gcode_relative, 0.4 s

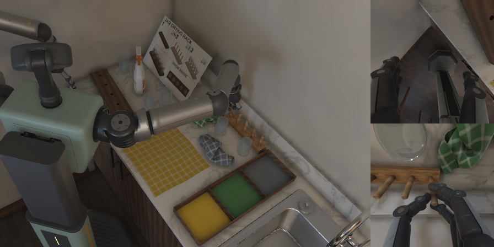R 610 -608 1009, 23 -15 -96, 57 82 1, 8, tips 0 -11 144, 23 1 144, 0 15 148, -23 1 144. L 432 220 1095, 0 0 -100, 0 -100 0, 126, tips 0 76 145, 23 -74 147, 0 -74 147, -23 -74 147. Base. Camera -668 -554 2320, 64 9 -76, 22 -97 8

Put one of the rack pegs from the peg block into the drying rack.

T1 G91 G1 X-0.4 Y0.0 Z25.2 A0.0 B0.0 C0.0 S0.0
